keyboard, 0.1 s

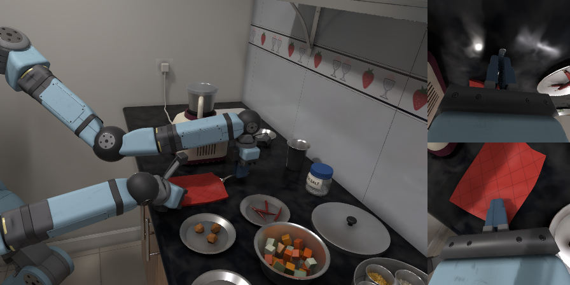R -52 533 706, 45 57 69, 84 -1 -55, 0. L 128 532 840, -2 100 -1, 47 0 -88, 7. Camera 558, 4 46 89, 100 -8 0

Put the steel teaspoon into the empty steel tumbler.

L> d2 r7 w1 i2 l3 x7
